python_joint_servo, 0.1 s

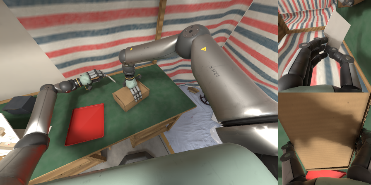R joints 106 5 -124 77 -62 22 -48, 591 -32 807, 0 0 -100, -85 -52 0, 126, tips 0 -87 138, 23 87 138, 0 85 140, -23 87 138. L joints 36 30 -10 69 -65 19 15, 706 161 916, 45 -89 -6, 13 13 -98, 0, tips 0 9 143, 23 0 145, 0 -4 147, -23 3 144. Torso joints 631. Base. Head -10 50. Camera 132 -12 1353, 63 -11 -77, -17 -99 0
right.servo_j([1.848, 0.080, -2.156, 1.337, -1.077, 0.392, -0.842])
right.gripper.move(0.126)
right.move_thumb(0.000, -0.087, 0.138)
right.move_index(0.023, 0.087, 0.138)
right.move_middle(0.000, 0.085, 0.140)
right.move_ring(-0.023, 0.087, 0.138)
left.servo_j([0.636, 0.517, -0.178, 1.210, -1.135, 0.336, 0.260])
left.gripper.move(0.000)
left.move_thumb(0.000, 0.009, 0.143)
left.move_index(0.023, 0.000, 0.145)
left.move_middle(0.000, -0.004, 0.147)
left.move_ring(-0.023, 0.003, 0.144)
torso.move(0.631)
base.move(0.000, 0.000, 0.000)
head.move(-0.173, 0.873)

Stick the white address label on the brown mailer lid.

right.servo_j([1.863, 0.081, -2.175, 1.356, -1.057, 0.402, -0.947])
right.move_thumb(0.000, -0.080, 0.142)
right.move_index(0.023, 0.083, 0.141)
right.move_middle(0.000, 0.081, 0.142)
right.move_ring(-0.023, 0.083, 0.141)
left.gripper.move(0.001)
left.move_thumb(0.000, 0.001, 0.140)
left.move_index(0.023, 0.002, 0.145)
left.move_middle(0.000, 0.009, 0.141)
